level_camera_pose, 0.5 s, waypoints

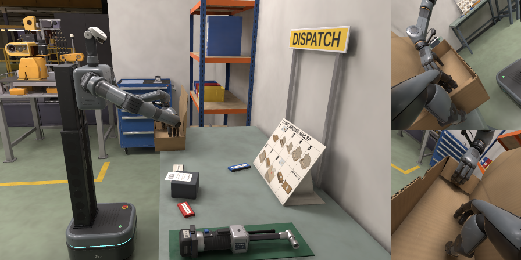R -156 653 1791, 1 100 -1, 11 0 99, 55, tips 16 13 123, 27 88 124, 6 82 124, -16 84 121. L -231 631 2011, 0 100 -2, -16 2 99, 47, tips 17 -16 124, 26 -79 125, 6 -79 125, -15 -78 121. Base. Camera 1522, 0 31 95, 100 -1 0
R461663698501600499511500599055t500500500i500500500m500500500r500500500 L442658753500600498484502599047t500500500i500500500m500500500r500500500 B500500500

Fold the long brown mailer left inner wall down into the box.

R461669696500600498511502599056t501498500i500495501m500501500r500501500 L443659753500600499484501599048m500499500r500502501
